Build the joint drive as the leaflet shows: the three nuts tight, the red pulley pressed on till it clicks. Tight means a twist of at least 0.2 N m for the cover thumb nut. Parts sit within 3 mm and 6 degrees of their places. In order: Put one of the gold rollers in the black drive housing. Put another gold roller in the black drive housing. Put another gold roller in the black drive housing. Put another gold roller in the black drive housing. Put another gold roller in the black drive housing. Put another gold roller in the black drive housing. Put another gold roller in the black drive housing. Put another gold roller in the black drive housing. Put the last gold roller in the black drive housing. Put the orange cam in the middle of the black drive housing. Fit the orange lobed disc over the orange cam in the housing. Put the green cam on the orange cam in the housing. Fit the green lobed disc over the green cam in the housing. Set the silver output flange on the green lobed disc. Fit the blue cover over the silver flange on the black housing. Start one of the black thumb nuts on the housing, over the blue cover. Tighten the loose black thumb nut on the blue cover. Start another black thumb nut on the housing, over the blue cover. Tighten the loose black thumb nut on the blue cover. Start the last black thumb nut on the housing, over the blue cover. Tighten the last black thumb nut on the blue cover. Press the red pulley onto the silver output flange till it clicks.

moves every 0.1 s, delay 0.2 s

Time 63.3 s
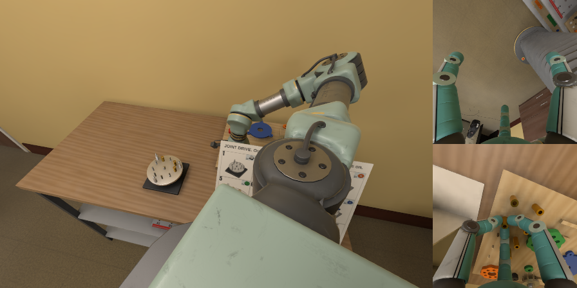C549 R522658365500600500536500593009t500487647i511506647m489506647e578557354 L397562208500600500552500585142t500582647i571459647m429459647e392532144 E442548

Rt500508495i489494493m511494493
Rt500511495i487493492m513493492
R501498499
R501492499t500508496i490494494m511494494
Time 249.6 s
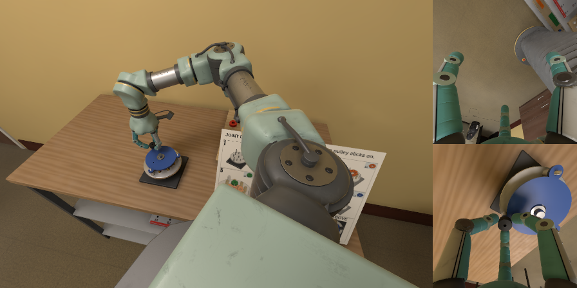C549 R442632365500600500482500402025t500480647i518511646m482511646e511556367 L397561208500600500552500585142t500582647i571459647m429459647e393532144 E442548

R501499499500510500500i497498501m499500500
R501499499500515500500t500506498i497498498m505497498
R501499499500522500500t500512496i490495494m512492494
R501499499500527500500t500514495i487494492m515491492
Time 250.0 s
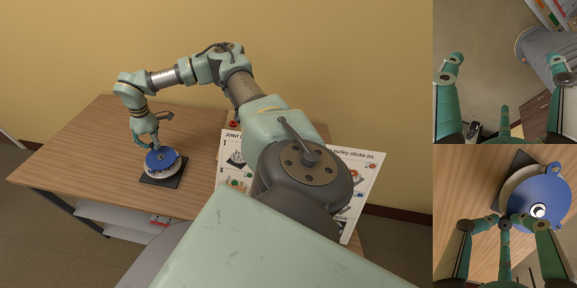C549 R442632365501600500473500404023t500480646i516509647m483510647e511556367 L397561208500600500552500585142t500582647i571459647m429459647e393532144 E442548

R501499499500531500500m513490493
R501498499500532500500i485495492m513489492
R501498499500533500500t500513494i482496491m513486491
R501498498500533500500t500514493i479497490m514483490e496503499
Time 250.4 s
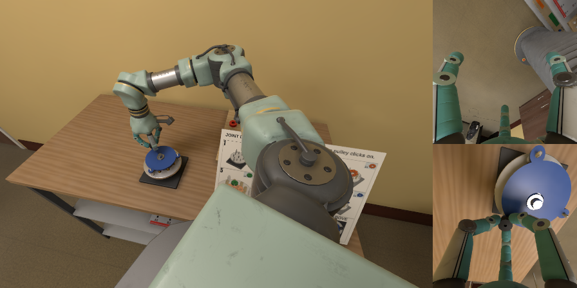C549 R442632365501600500442500418019t500484646i517506646m487512646e511558366 L397561208500600500552500585142t500582647i571459647m429459647e393532144 E442548

R501498498500533500500t500515492i477498489m513481489
R500498498501531500500i476500489m512479489
R500498499500521501500t500515493i476501489
R500498499500510501500i476502489m511478489
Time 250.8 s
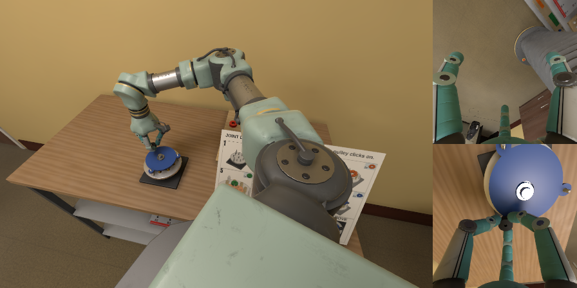C549 R442633365501600500414501449019t500484646i518503645m488514646e511560366 L397562208500600500552500585142t500582647i571459647m429459647e393532144 E442548

hold
Ri475503489m510476489
R500498499500501500500
Rt501511495i481500492m510483492
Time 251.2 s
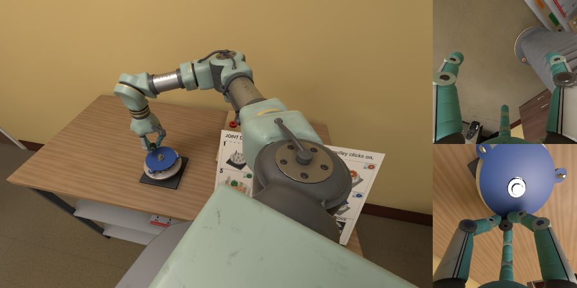C549 R442633365500600500408500460019t500484646i518503645m488514646e511561366 L397562208500600500552500585142t500582647i571459647m429459647e392532144 E442548

Rt500504498i494500498m503494498
Rt500499500i501500500m500501500
Rt500498500i501502500m498501500
Rt500497500i502503500m496501500
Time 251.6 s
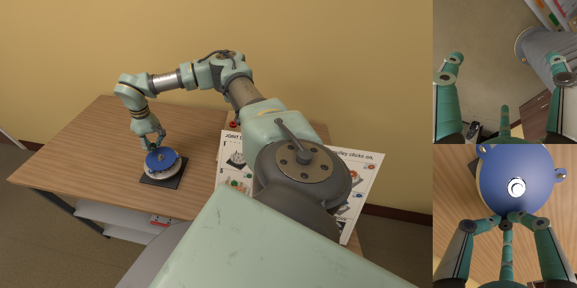C549 R442633365500600500408500460020t500483647i519503645m488514646e511561366 L397562208500600500552500585142t500582647i571459647m429459647e392532144 E442548

Rt500497500i503504500m495501500
Rt500492499i505507500m493500500
Rt500494500i502507501m493499501
Rm495498501
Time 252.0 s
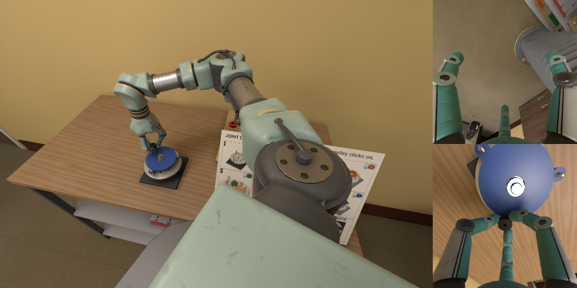C549 R442633365500600500408500461028t500479647i522506645m484516646e511561366 L397562208500600500552500585142t500582647i571459647m429459647e392532144 E442548

Ri499503501
R501497499m498499500
R501490499
R504484500500498500500
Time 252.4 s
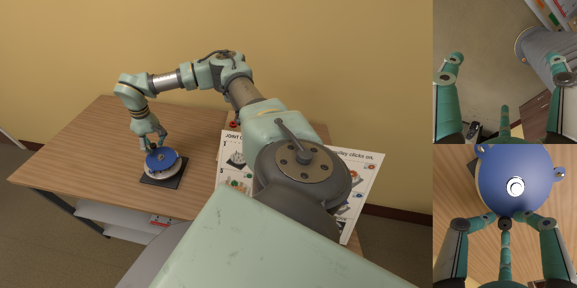C549 R442633365500600500408500461036t500474647i523512647m478514647e511561366 L397562208500600500552500585142t500582647i571459647m429459647e393532144 E442548

R517484501500488500500
R533490503500477500500
R549494505500470500500
R559497506500468500500
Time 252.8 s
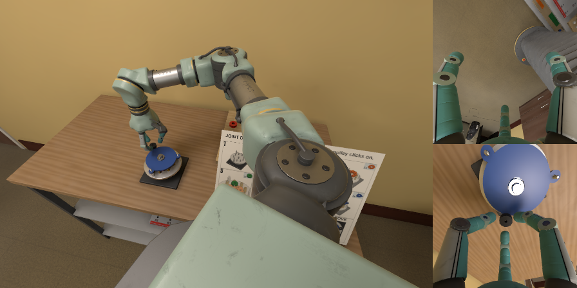C549 R445629365500600500412500453036t500474647i523513647m477513646e517558368 L397562208500600500552500585142t500582647i571459647m429459647e393532144 E442548

R566498507500467500500
R569499507500467500500
R570499507500467500500
R570499506500467499500
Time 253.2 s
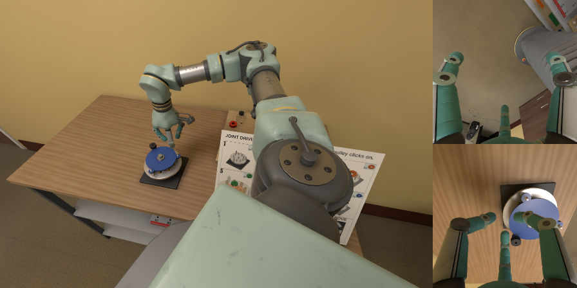C549 R466628368500600500438500421036t500474647i523513647m477513646e539556368 L397562208500600500552500585142t500582647i571459647m429459647e392532144 E442548

R570499507500467499500
R570498507500467499500
R570499507500467500500e561504472
R570499506500467500500e558506467
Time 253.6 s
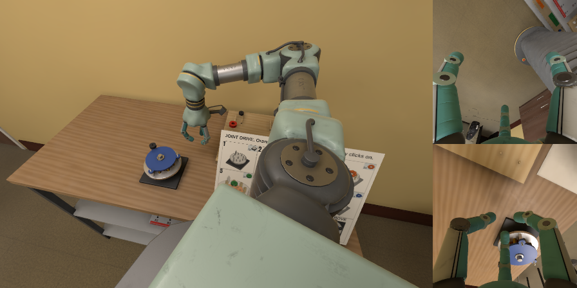C549 R492628371500600500476500403036t500474647i523513647m477513646e564555361 L397562208500600500552500585142t500582647i571459647m429459647e392532144 E442548

R570499506500467500500e554507464
R570498506500466499500e548503464
R569498507500466499500e545499462
R570499507500466499500
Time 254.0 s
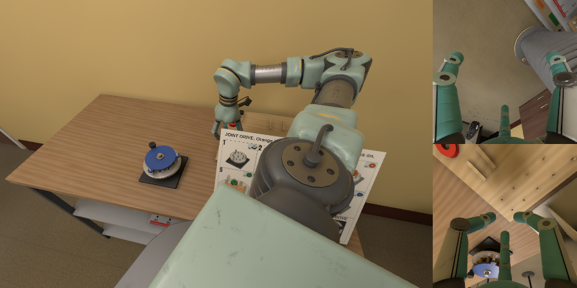C549 R518626374499600500518500402036t500474647i523513647m477513646e586556348 L397561208500600500552500586142t500582647i571459647m429459647e392531144 E442548

R570499507500467500500
R570498507500467500500
R570499506501467500500e526488465
R569501506501466499500e520490471
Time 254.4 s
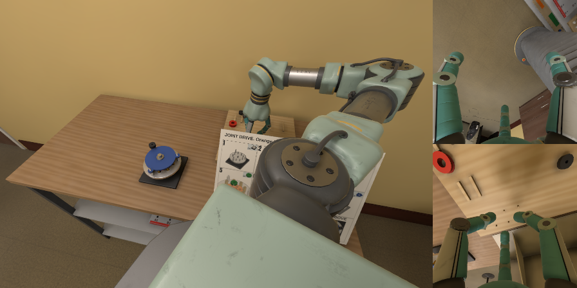C549 R544627378500600500557500418036t500474647i523513647m477513646e600553334 L396561208500600500552500585142t500582647i571459647m429459647e392532145 E442548

R563509506501466499500e516494475
R555516505500467500500e509495485
R540526503500468500500e504503494
R525529502500470500500
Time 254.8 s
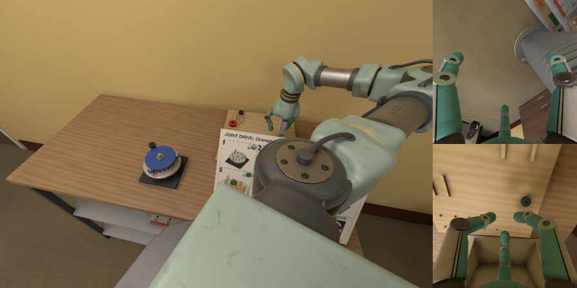C549 R568629381500600500586500449036t500474647i523513647m477513646e606550324 L396561208500600500552500585142t500582647i571459647m429459647e391532145 E442548

R511526501501476500500
R504520500501482500500
R501511499
R500503498500496499500
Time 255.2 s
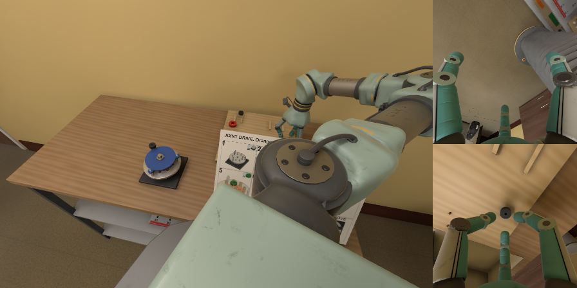C549 R577640382500600500598500482036t500474647i523513647m477513646e606553324 L396562208500600500552500585142t500582647i571459647m429459647e391532145 E442548

hold
hold
hold
hold
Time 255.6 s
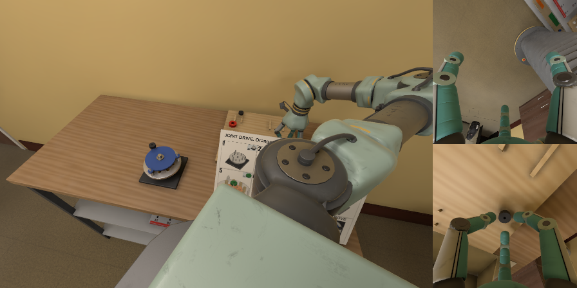C549 R577642382500600500599500488036t500474647i523513647m477513646e605553325 L396562208500600500552500585142t500582647i571459647m429459647e392532145 E442548

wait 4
R500502499
R499506499
R499510499501500501500
R500512499
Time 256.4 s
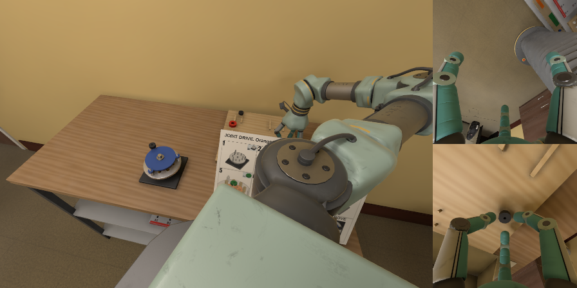C549 R577643382500600500599500488036t500474647i523513647m477513646e605553325 L396562208500600500552500585142t500582647i571459647m429459647e392532145 E442548

R501510499
R500506499500500500500
R500502499
hold
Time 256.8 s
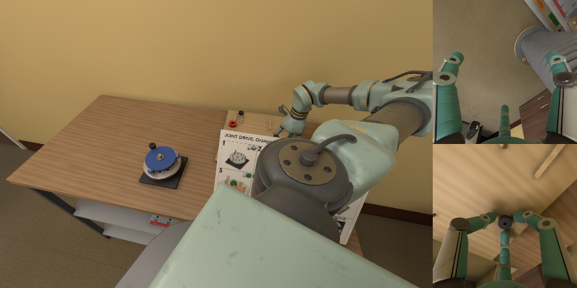C549 R577647382500600500599500488036t500474647i523513647m477513646e605555326 L396562208500600500552500585142t500582647i571459647m429459647e391532145 E442548

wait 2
Rt500505500i495498500m504497500
hold
Rt500505500i495498500m504498500
Rt500505500i495497500m504498500
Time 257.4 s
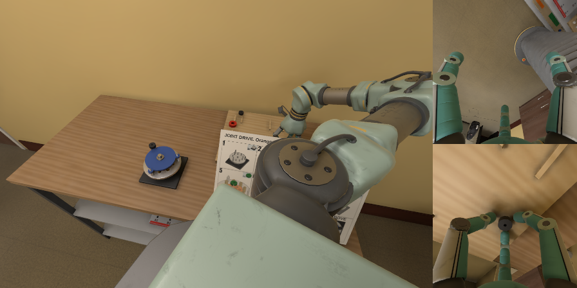C549 R577648382500600500599500488032t500476647i521512647m479512647e605555326 L396562208500600500552500585142t500582647i571459647m429459647e392532145 E442548

Rt500505500i496497500m504498500
Rt500505500i495497500m504498500
Rt500502499i497498499m502499499
Rt500505497i493496496m506496496
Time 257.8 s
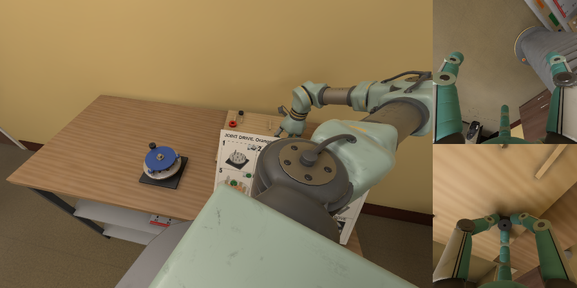C549 R577648382500600500599500488022t500481647i516510647m483510647e605555326 L396562208500600500552500585142t500582647i571459647m429459647e392532145 E442548

Rt500508495i489493493m510494494
Rt500509496i489493494m511494495
R500495499e501501499
R500489499e502499497
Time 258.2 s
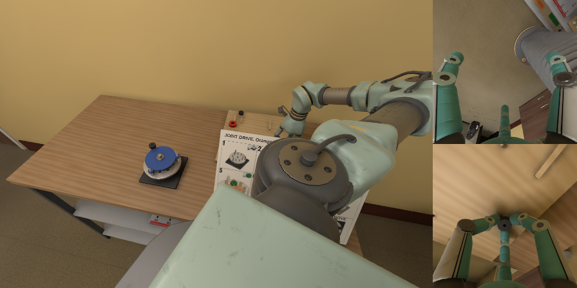C549 R577648382500600500599500488020t500482646i515509646m484509646e605555326 L396562208500600500552500585142t500582647i571459647m429459647e392532145 E442548

R499479498500494500500e504494496
R497468498500484500500
R489461497500475500500
R476457497500470500500
